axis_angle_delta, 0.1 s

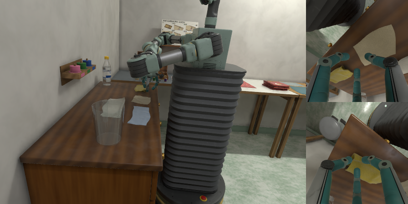R 396 -244 207, 0 0 -100, -15 99 0, 28, tips 0 -22 147, 19 11 146, -19 11 147. L 352 14 222, 8 -14 -99, 12 98 -13, 44, tips 0 30 147, 26 -15 146, -26 -15 146. Base. Camera 247 1182 565, 5 -94 -35, -99 -9 7

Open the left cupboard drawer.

right position: 0.0 0.0 0.0; gripper: 2.9; thumb: 0.0 -0.1 0.0; index: 0.0 0.0 0.0; middle: 0.0 0.0 0.0
left gripper: 4.5; thumb: 0.0 0.0 -0.1; index: 0.1 0.0 0.1; middle: -0.1 -0.1 0.1
base: 0.0 0.0 0.3
